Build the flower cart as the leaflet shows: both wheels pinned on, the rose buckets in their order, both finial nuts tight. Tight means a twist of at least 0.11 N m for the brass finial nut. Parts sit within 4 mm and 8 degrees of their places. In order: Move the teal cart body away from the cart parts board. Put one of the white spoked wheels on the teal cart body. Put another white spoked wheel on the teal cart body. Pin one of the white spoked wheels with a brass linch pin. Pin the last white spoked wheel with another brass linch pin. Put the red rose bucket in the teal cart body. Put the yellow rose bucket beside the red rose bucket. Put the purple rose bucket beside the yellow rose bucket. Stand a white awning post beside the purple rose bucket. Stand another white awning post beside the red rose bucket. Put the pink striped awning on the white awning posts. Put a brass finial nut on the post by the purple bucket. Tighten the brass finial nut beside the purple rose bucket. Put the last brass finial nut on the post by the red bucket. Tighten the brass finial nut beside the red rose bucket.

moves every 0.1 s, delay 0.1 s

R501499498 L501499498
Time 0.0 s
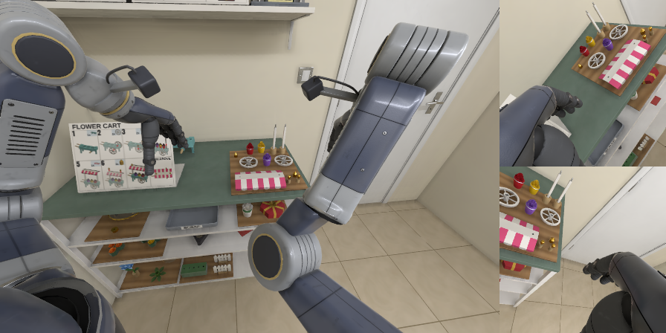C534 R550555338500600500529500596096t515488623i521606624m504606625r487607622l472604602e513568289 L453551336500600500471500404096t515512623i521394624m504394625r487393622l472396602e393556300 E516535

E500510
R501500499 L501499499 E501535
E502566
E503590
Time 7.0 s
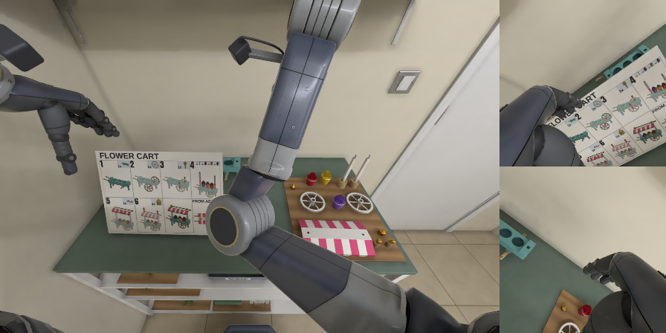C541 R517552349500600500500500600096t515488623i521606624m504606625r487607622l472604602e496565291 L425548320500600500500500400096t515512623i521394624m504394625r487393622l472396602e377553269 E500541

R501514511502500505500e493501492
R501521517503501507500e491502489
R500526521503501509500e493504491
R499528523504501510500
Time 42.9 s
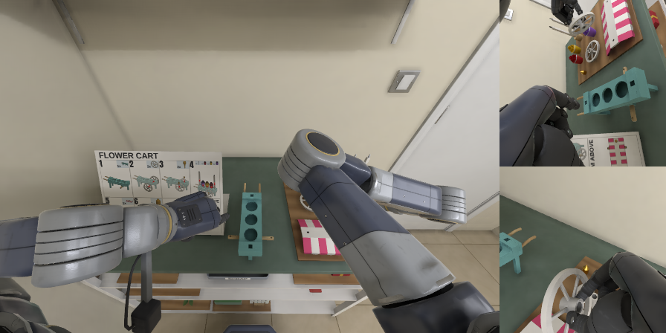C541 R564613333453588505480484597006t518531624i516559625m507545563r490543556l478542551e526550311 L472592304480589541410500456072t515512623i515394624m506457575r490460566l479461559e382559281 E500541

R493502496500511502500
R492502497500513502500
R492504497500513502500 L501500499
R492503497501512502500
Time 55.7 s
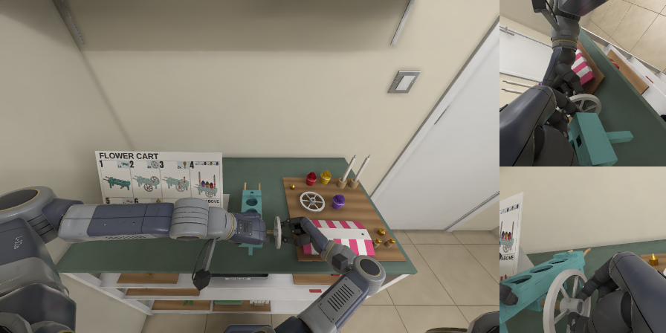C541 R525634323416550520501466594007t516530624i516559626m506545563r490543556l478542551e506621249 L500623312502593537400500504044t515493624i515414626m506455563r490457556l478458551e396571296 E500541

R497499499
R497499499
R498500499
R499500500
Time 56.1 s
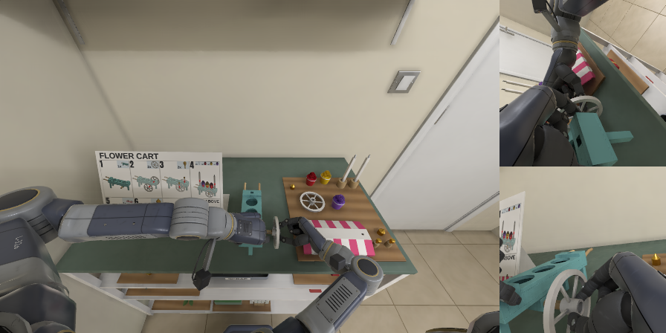C541 R524634323416550520501466594007t516530624i516559626m506545563r490543556l478542551e505620248 L500623312502593537400500504044t515493624i515414626m506455563r490457556l478458551e396571296 E500541

hold
R500499499
hold
hold
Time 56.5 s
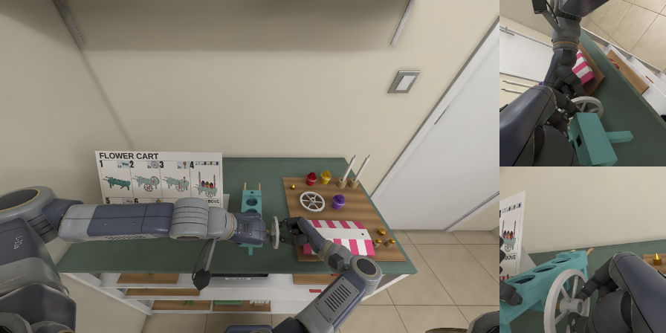C541 R523634323416550520501466594007t516530624i516559626m506545563r490543556l478542551e504620248 L500623312502593537400500504044t515493624i515414626m506455563r490457556l478458551e396571297 E500541

R499500499
R497500499
R496500499 Lt500479499i502521498
R495500499
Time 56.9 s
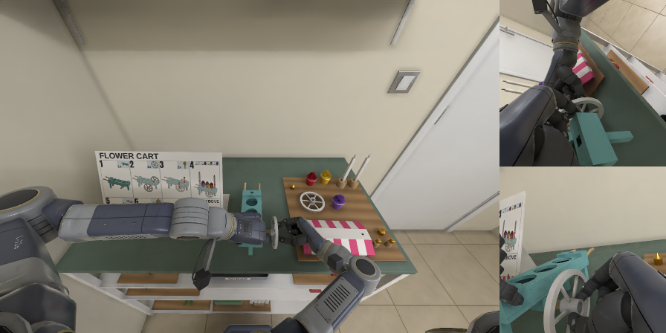C541 R523634323416550520501466594007t516530624i516559626m506545563r490543556l478542551e504619248 L500623312502593537400500504044t515493624i515414626m506455563r490457556l478458551e396571297 E500541

R494500499
R494500499
R494500499
R494500499
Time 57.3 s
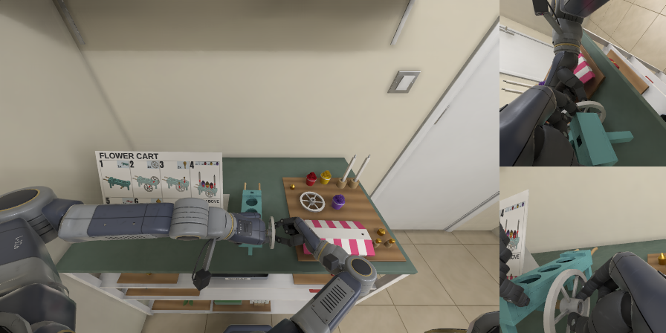C541 R520634323416550520501466594007t516530624i516559626m506545563r490543556l478542551e502618247 L500623312502593537400500504044t515494625i515415626m506455563r490457556l478458551e396571297 E500541

R494500499
R494500499e497498494
R495500500
R496500500
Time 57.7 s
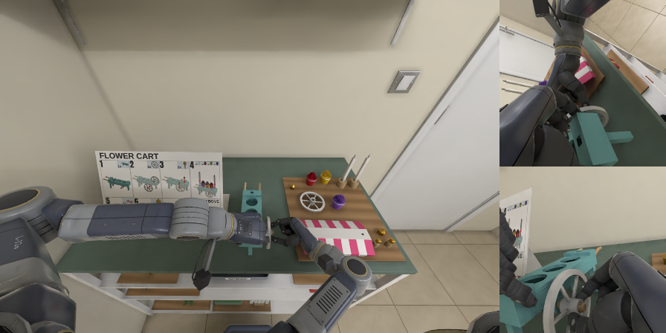C541 R517634323416550520501466594007t516530624i516559626m506545563r490543556l478542551e500616245 L500623312502593537400500504044t515494625i515415626m506455563r490457556l478458551e396572297 E500541

R496500499
R497500499
hold
hold
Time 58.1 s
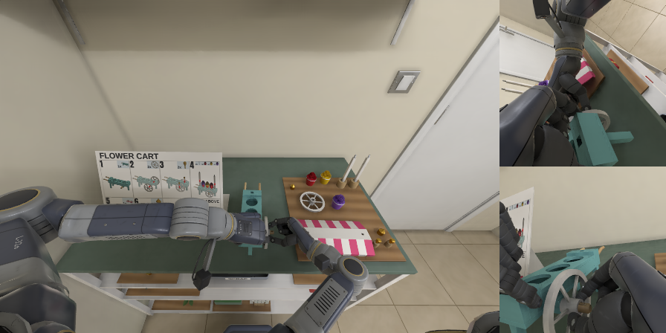C541 R516634323416550520501466594007t516530624i516559626m506545563r490543556l478542551e499615244 L500623312502593537400500504044t515494625i515415626m506455563r490457556l478458551e396572297 E500541

hold
R499499500
hold
R499499499
R499500499
R499500499
hold
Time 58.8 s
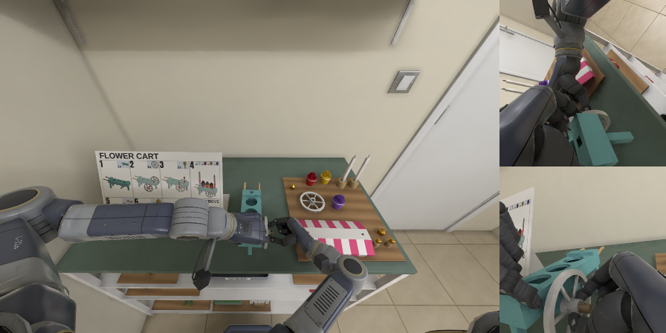C541 R515634323416550520501466594007t515530624i516559626m506545563r490543556l478542551e499615244 L500623312501593537400500504044t515494625i515415626m506455563r490457556l478458551e396571296 E500541

hold
Rt501507498i501493498
Rt500501500i500499500
Rt500498500i500502500
Rt500497500i500503500
Rt500496500i499504500 Lt501477498
Rt500492500i499510500m500500502r500499502l500499501
Rt500487500i499513499m500498506r500497503l501497503
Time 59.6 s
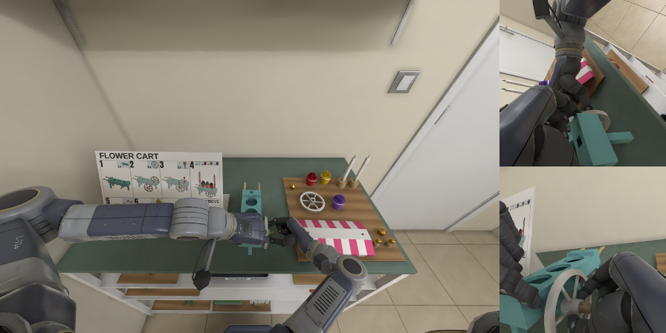C541 R515634323416550520501466594011t515527624i516562626m507545563r490543556l478542551e499615244 L500623312501593537400500504044t515494625i515415626m506455563r490457556l478458551e396571297 E500541

Rt500490500i500510499m500499504r500498506l500499504
Rt500498500m500499507r500499504l500499503
Rt500503500i500501500m500500506r500500503l500499506
Rr500500502
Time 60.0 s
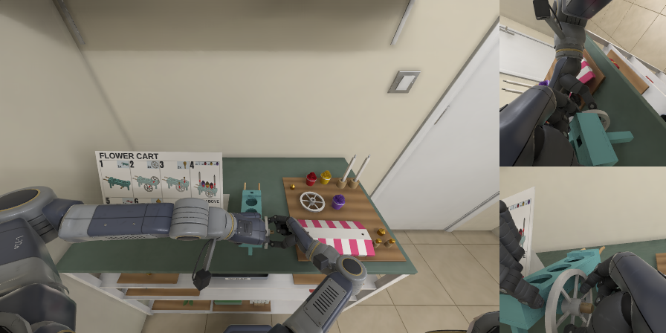C541 R515634323416550520501466594028t515516624i515575625m507544569r490540561l478540554e499615244 L500623312502593537400500504044t515494625i515415626m506455563r490457556l478458551e396572297 E500541

Rm500500503r500500502l501500504
Rr500500502
Rr500500502
Rr500500502
R501499499
R503499500
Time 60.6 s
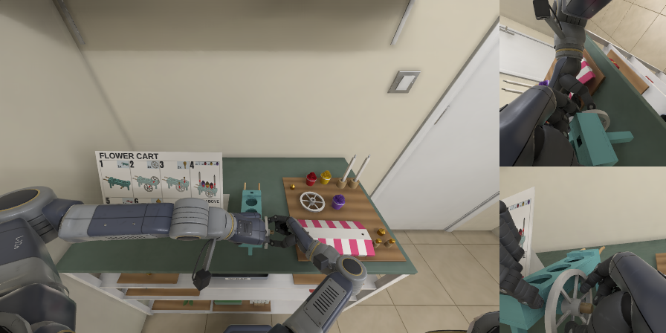C541 R515634323416550520501466594024t515519624i515575625m507543574r490540565l479539560e499615244 L500623312502593537400500504044t515494625i515415626m506455563r490457556l478458551e396572297 E500541

R505499500
R507499499
R509499499
R511498499
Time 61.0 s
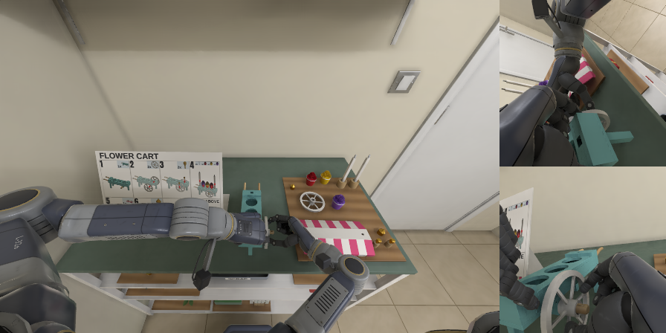C541 R517634323416550520501466594024t515519624i515575625m507543574r490540566l479539560e500616245 L500623312502593537400500504044t515494625i515415626m506455563r490457556l478458551e396572297 E500541

R512497499
R514496499
R515493499
R517489498
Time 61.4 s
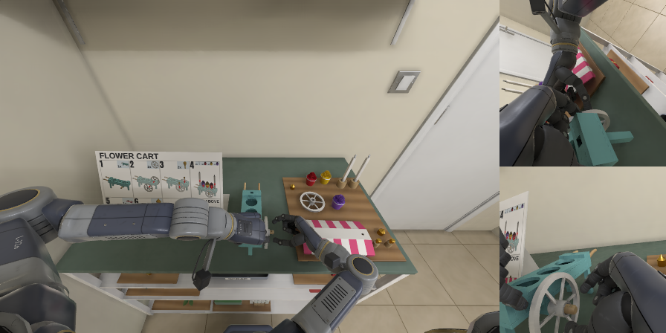C541 R522633323416550520501466594024t515519624i515575625m507543574r490540566l479539560e504619247 L500623312502593537400500504044t515494625i515415626m506455563r490457556l478458551e396572297 E500541

R519486498
R520485498500500499500
R521482497499501496500
R522480496497501494500e534520495
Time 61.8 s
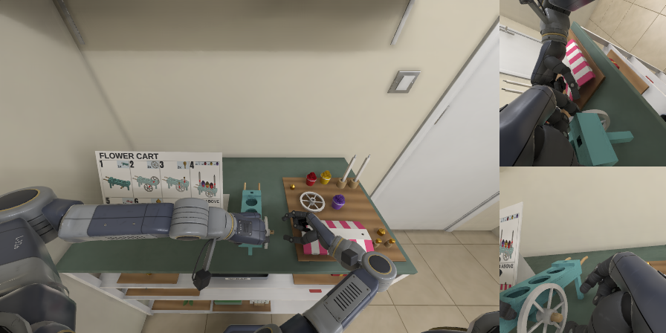C541 R530627323416551520501466594024t515519624i515575625m507543574r490540566l479539560e510624250 L500623312502593537400500504044t515494625i515415626m506455563r490457556l478458551e396572296 E500541

R522479495497500493500e546524488
R520479495497500493500
R516482495497500494500
R512486496497500495500e544512490
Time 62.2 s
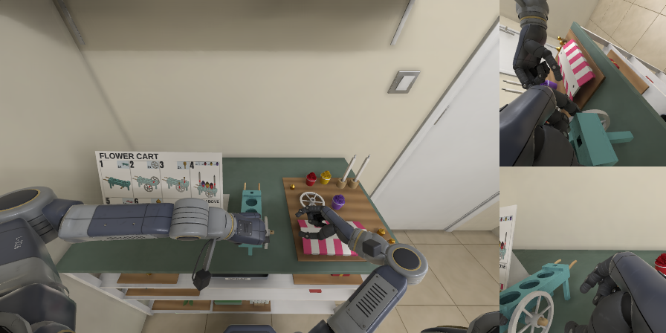C541 R539619321422561517498470596024t515519624i515575625m507543574r490540566l479539560e528633247 L500623312502593538400500504044t515494625i515415626m506455563r490457556l478458551e396572296 E500541

R507491497498501496500
R503496497
hold
hold
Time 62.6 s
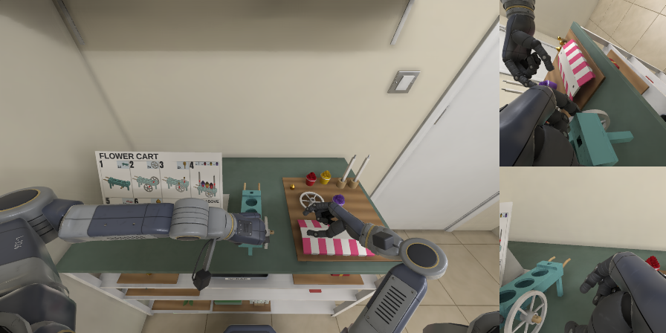C541 R543615320426566515497474597024t515519624i515575625m507543574r490540566l479539560e540636244 L500623312502593537400500504044t515494625i515415626m506455563r490457556l478458551e396572297 E500541

hold
L500501498501500500500
L500503497502500500500
L500505496503500500500
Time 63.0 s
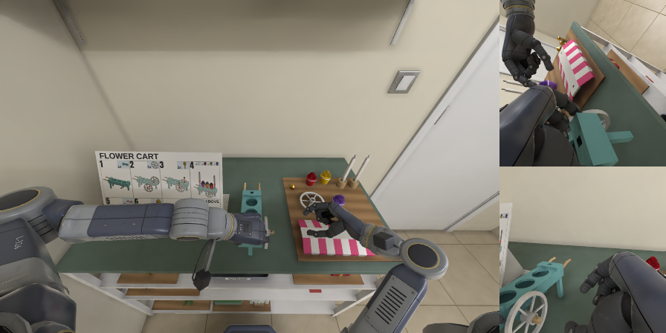C541 R543615320426566516497474596024t515519624i515575625m507543574r490540566l479539560e540636244 L500623312502593538400500504044t515494625i515415626m506455563r490457556l478458551e396572296 E500541

L500506495504500500500
L500506495505500500500
L500506494505500500500
L500507494504500500500
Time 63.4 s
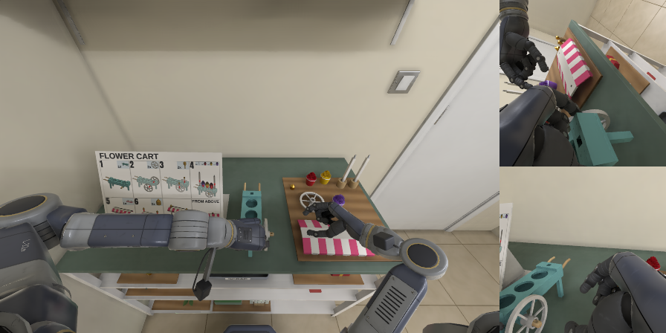C541 R543615320426566516497474596024t515519624i515575625m507543574r490540566l479539560e540636244 L500626310502590543400500504044t515494625i515415626m506455563r490457556l478458551e396576296 E500541

L500507494504501500500
L500506495504500500500
L500505495504500500500
L500504496503500500500
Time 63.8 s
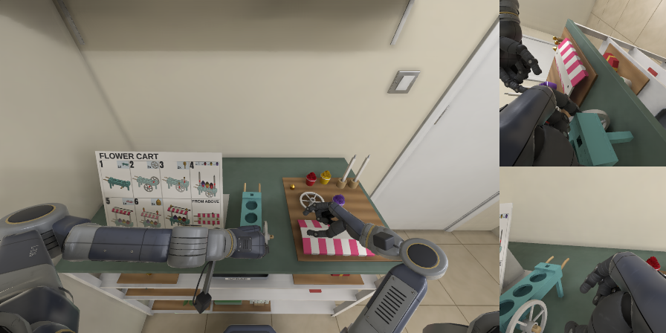C541 R543615320426566516497474596024t515519624i515575625m507543574r490540566l479539560e540636244 L500629308502587549400500504044t515494625i515415626m506455563r490457556l478458551e396582294 E500541

L500503497502500500500
Lt502478498i501520498
hold
hold
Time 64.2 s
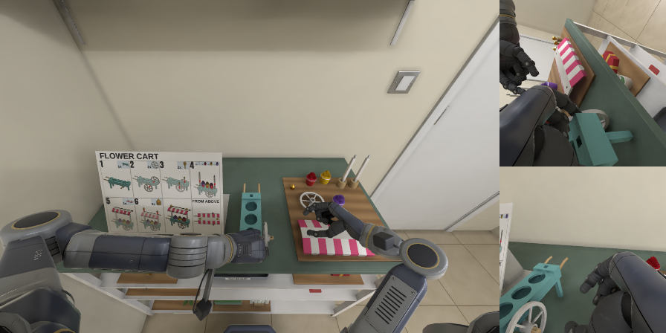C541 R543615320426566516497474596024t515519624i515575625m507543574r490540566l479539560e540636244 L500630308502586552400500504044t516494625i515415626m506455563r490457556l478458551e396584293 E500541

hold
R499499500
R499498500501499501500
R498496501502498501500 Lt499478498
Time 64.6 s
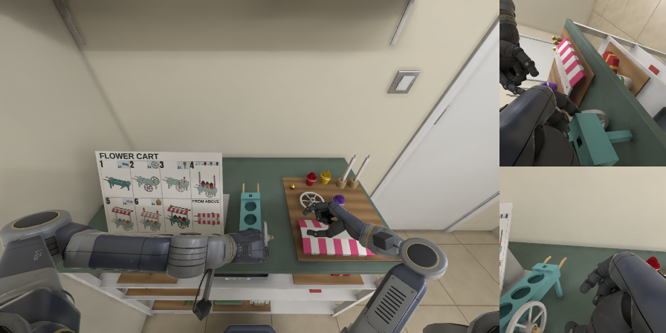C541 R543615320426566516497474596024t515519624i515575625m507543574r490540566l479539560e540636244 L500630308502586552400500504044t517494625i514415626m506455563r490457556l478458551e396584293 E500541

R497495502503498501500
R497494503504498501500
R497492504506498501500
R496490505507497501500e498499508
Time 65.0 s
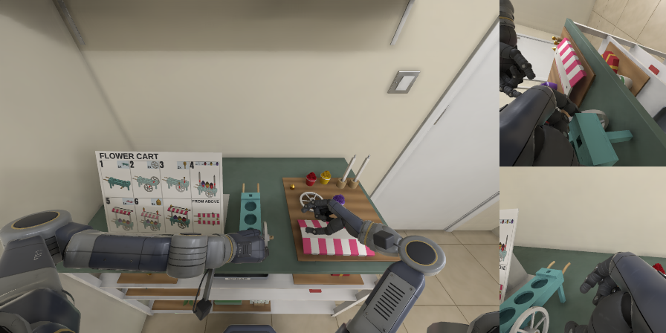C541 R542613321425564516495470595024t515519624i515575625m507543574r490540566l479539560e540636246 L500630308502586552400500504044t516494625i514415625m506455563r490457556l478458551e396584293 E500541

R496487506507497501500e498499511
R497486507508497501500e498498514
R497484508510496500500e498498515
R498481508511496500500e500498517
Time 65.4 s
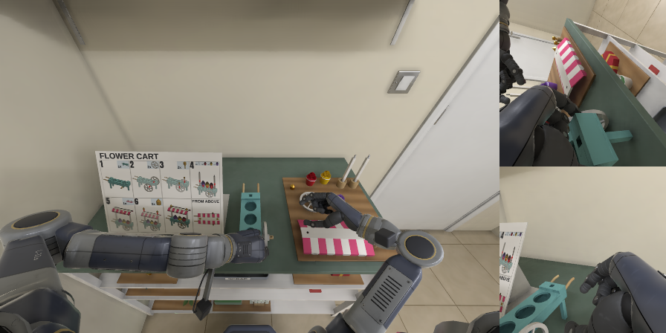C541 R540607324423561520491459591024t515519624i515575625m507543574r490540566l479539560e539635251 L500630308502586552400500504044t516494625i514415625m506455563r490457556l478458551e396584293 E500541

R499479508512496499500e502497518
R501478509513496498500e504497519
R502477509514497497500e506496520 Lt498478498
R504475508514496496500e509496521
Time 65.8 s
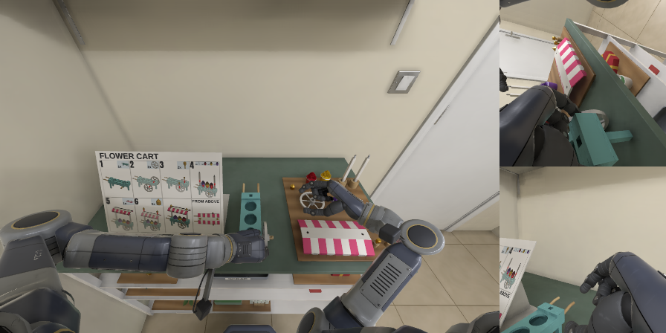C541 R539598329423559525484444581024t515519624i515575625m507543574r490540566l479539560e539634260 L500630308502586552400500504044t516494625i514415625m506455563r490457556l478458551e396584293 E500541

R505475508515496494500e514495522
R507475507515497493500e517494521
R509475506515497492500e520493521
R511476505515496490500e524492520
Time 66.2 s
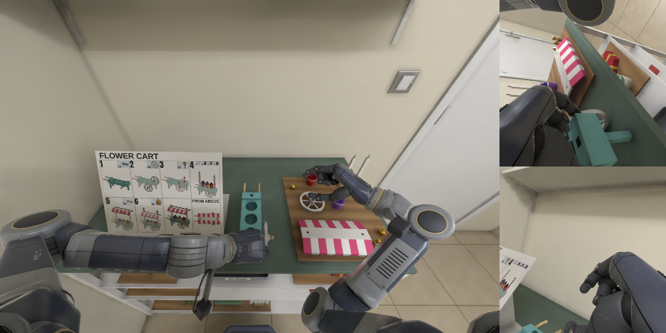C541 R541587333427559534474429566024t515519624i515575625m507543574r490540566l479539560e545631269 L500630308502586552400500504044t514494624i514415625m506455563r490457556l478458551e396584292 E500541

R512478504514497488500e528492517
R513481503513497487500e531492514
R514484501512497485500e534491511
R515487500511498484500e537490508
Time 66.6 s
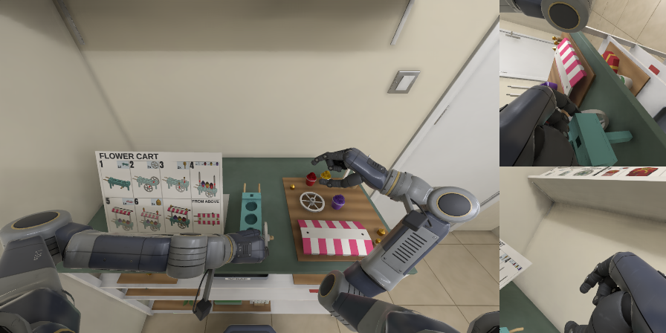C541 R547578336436563543457423548024t515519624i515575625m507543574r490540566l479539560e558628277 L500630308502586552400500504044t514494624i514415625m506455563r490457556l478458551e396584292 E500541

R517491500509498484500e539490504
R518495499507498483500e540488499
R520499498505498483500e541487494
R521503496503498483500e541487490
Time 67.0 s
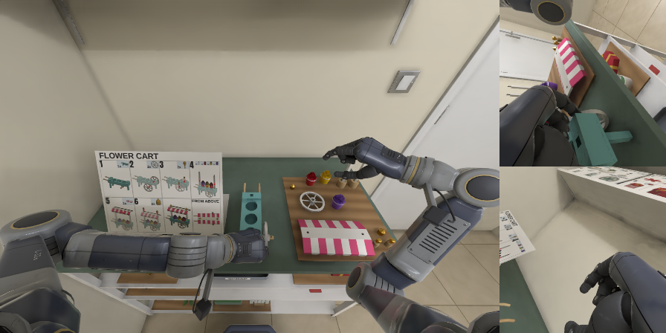C541 R554574336449570550439430537024t515519624i515575625m507543574r490540566l479539560e575623279 L500630308502586552400500504044t514494624i514415625m506455563r490457556l478458551e396584292 E500541

R523507495501498483500e540486486
R524510494499499483500e538485482
R525513493497499484500e535485479
R527515491495500485500e533485476
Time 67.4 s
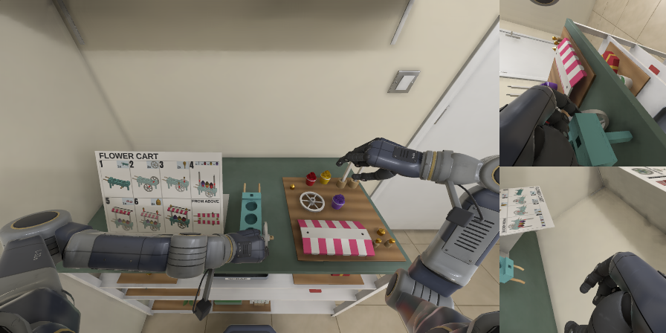C541 R566578335471581551420450533024t515519624i515575625m507543574r490540566l479539560e592617273 L500630308502586552400500504044t514494624i514415625m506455563r490457556l478458551e396584292 E500541

R528517488494500487500e530485473
R527518487493500488500e527485471
R527519485493500489500e523485471
R526519484492501491500e520486471
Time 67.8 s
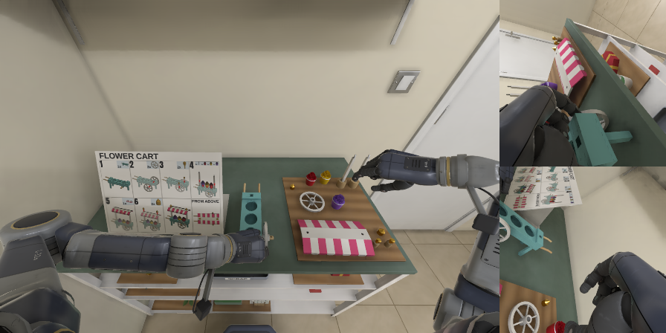C541 R578586330488589543411471536024t515519624i515575625m507543574r490540566l479539560e606610261 L500630308502586552400500504044t514494624i514415625m506455563r490457556l478458551e395584292 E500541

R525518483491501493500e517486471
R524518482491501494500e514486472
R522517481492502494500e511488473
R519515481493502495500e508490476
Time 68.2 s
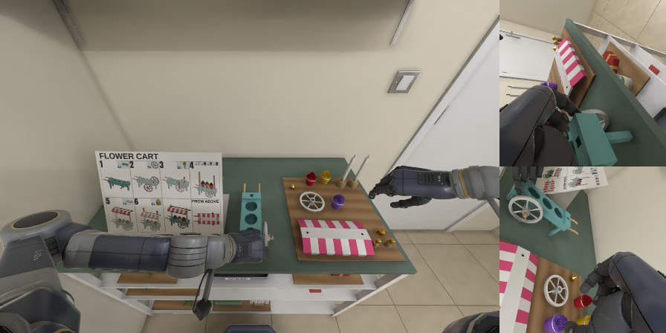C541 R590595322500595531409487540024t515519624i515575625m507543574r490540566l479539560e613604248 L500630308502586552400500504044t514494624i514415625m506455563r490457556l478458551e395584293 E500541

R516513483493501497500e506490479
R514512484494501498500e505491481
R512510486495501498500e504493484
R509508488496501498500
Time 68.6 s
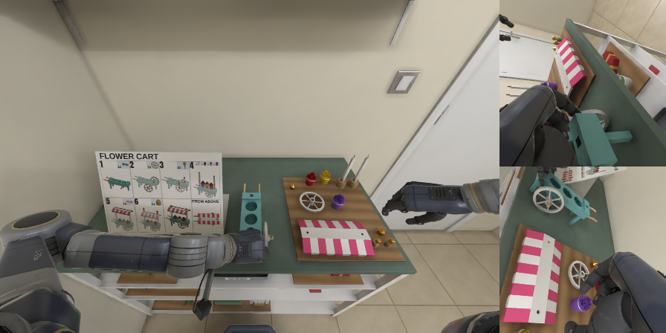C541 R598602314506598521410496543024t515519624i515575625m507543574r490540566l479539560e616600237 L500630308502586552400500504044t514494624i514415625m506455563r490457556l478458551e395584293 E500541

R506505491497501499500e502495491
R503503494498501500500
R502501497
R500500498499500500500
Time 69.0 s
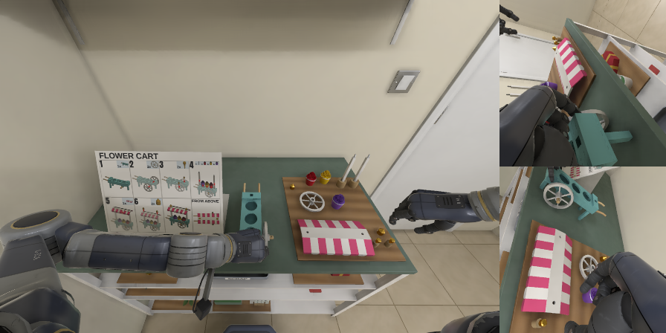C541 R602604310507598516410499544024t515519624i515575625m507543574r490540566l479539560e617598233 L500630308502586552400500504044t514494624i514415625m506455563r490457556l478458551e395584293 E500541

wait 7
Lt500489500i501510500
Lt500501500i500501500
Lt500501500i500498500
Lt500502500i500497500
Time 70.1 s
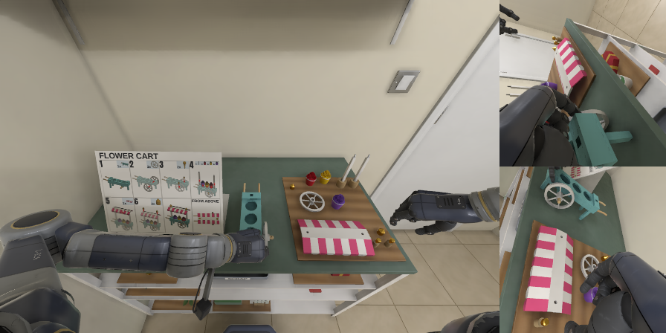C541 R602604310507599515410500544024t515519624i515575625m507543574r490540566l479539560e617598233 L500630308502586552400500504045t514495624i514414625m506455563r490457556l478458551e395584293 E500541

Lt500503500i500496500
L500500499501500500500t500507500i500492500m500501503r500501502l500501501
R498499499 Lt500512499i500487499m500501506r500504504l501503503
Lt500509499i501488499r500501505l500501504
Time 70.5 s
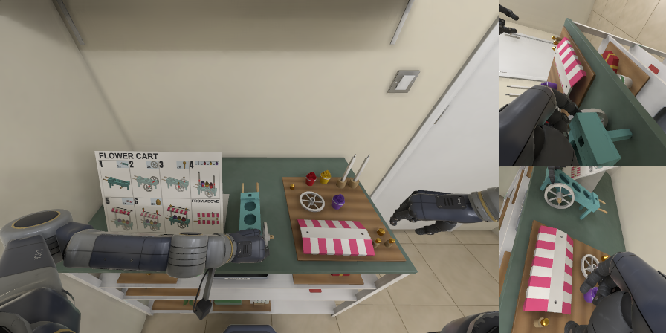C541 R602604310507599515410500544024t515519624i515575625m507543574r490540566l479539560e617598233 L500630308502585552400500504052t515500624i514410626m506455563r490457556l478458551e396584293 E500541

L499499499t500505500i501493499m500500506r500501503l500501503
Lm500500505r500499504l500499504
Lm500500505l501501504
Lr500499503l501501504
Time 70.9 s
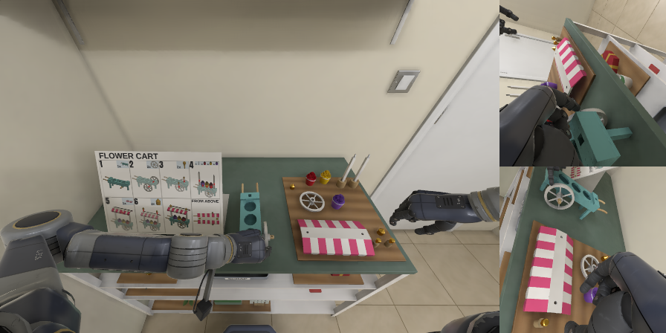C541 R602604310507599515410500544024t515519624i515575625m507543574r490540566l479539560e616598233 L500630308502585552400500504067t514509624i515398625m506456571r490459561l478460556e396585293 E500541

Lr500500502
hold
Lr500501501
Lr500501501
hold
Lr500501501
hold
L498500499
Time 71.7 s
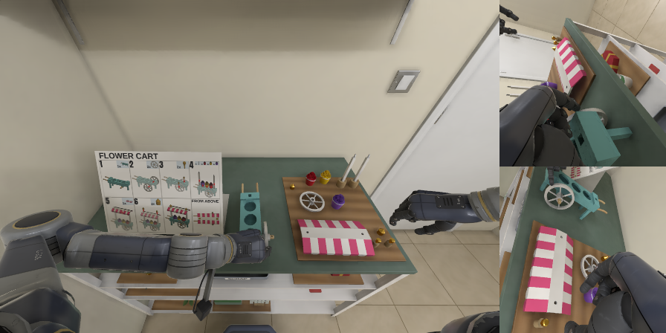C541 R602604310507599515410500544024t515519624i515575625m507543574r490540566l479539560e617598233 L500630308502585552400500504067t514509624i515398625m506456574r490460566l479461559e396585293 E500541

hold
hold
hold
L499492499
L499484498e500485506
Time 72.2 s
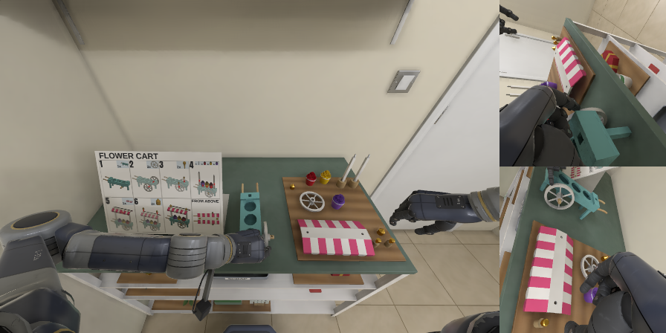C541 R602604310507599515410500544024t515519624i515575625m507543574r490540566l479539560e617598233 L499630308502585552400500504067t514509624i515398625m506456574r490460566l479461559e395584292 E500541

L498478498
R500500499 L498475498499500500500
L499476498
L500479499
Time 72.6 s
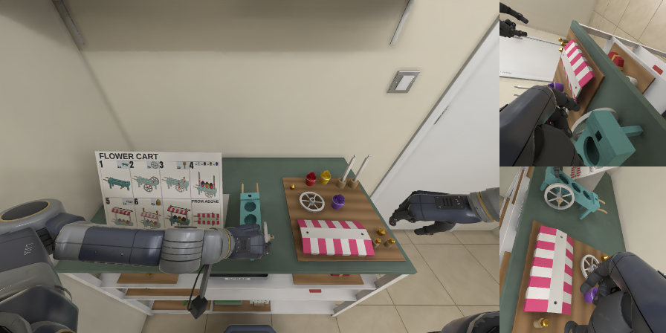C541 R602605310507599515410500544024t515519624i515575625m507543574r490540566l479539560e616598233 L499621307502586552400500504067t514509624i515398624m506456574r490460566l479461559e395577295 E500541

L505483504500499500500
L511485510500497500500
L518487519499495500500
L524488526499493500500
